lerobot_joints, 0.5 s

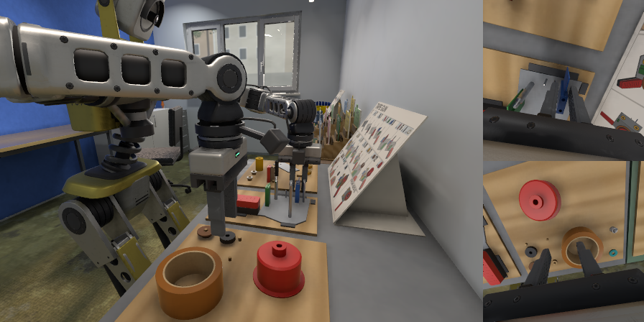R joints 95 61 -99 111 -89 85 -131, 410 -268 123, 0 0 -100, 1 -100 0, 44. L joints 74 21 -83 79 -105 88 -32, 496 78 45, 0 0 -100, 100 1 0, 19. Torso joints 380. Base. Camera 542 -583 323, -29 91 -30, 95 30 -2
{"right_j1.pos": 95.2, "right_j2.pos": 61.3, "right_j3.pos": -99.0, "right_j4.pos": 111.5, "right_j5.pos": -89.4, "right_j6.pos": 85.0, "right_j7.pos": -130.7, "right_grip.pos": 40, "left_j1.pos": 73.8, "left_j2.pos": 20.7, "left_j3.pos": -82.8, "left_j4.pos": 78.7, "left_j5.pos": -105.2, "left_j6.pos": 88.5, "left_j7.pos": -32.1, "left_grip.pos": 17, "t1.pos": 379.8, "forward.pos": 0.0, "left.pos": 0.0, "turn_left.pos": 0.0}

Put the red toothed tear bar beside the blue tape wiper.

{"right_j1.pos": 95.2, "right_j2.pos": 61.3, "right_j3.pos": -99.0, "right_j4.pos": 111.5, "right_j5.pos": -89.4, "right_j6.pos": 85.1, "right_j7.pos": -130.6, "right_grip.pos": 40, "left_j1.pos": 77.8, "left_j2.pos": 24.8, "left_j3.pos": -80.0, "left_j4.pos": 85.5, "left_j5.pos": -101.2, "left_j6.pos": 93.7, "left_j7.pos": -30.0, "left_grip.pos": 21, "t1.pos": 379.8, "forward.pos": 0.1, "left.pos": 0.0, "turn_left.pos": 0.0}
